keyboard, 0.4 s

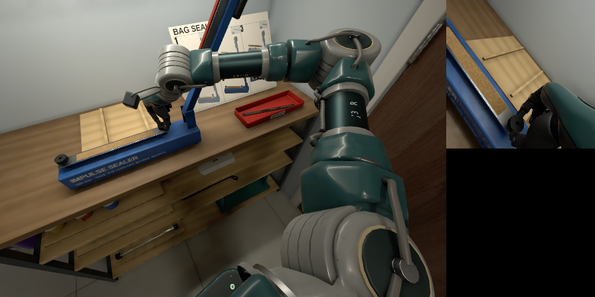R -185 372 410, 0 100 0, -77 0 64, 10, tips 14 29 124, 16 65 124, 6 43 71, -10 40 63, -21 39 56. Base. Camera 471, 0 77 64, 100 0 0

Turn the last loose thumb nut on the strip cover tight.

> s1 e45 x10 middle 0 0 -4 ring 0 0 -3 little 0 0 -2
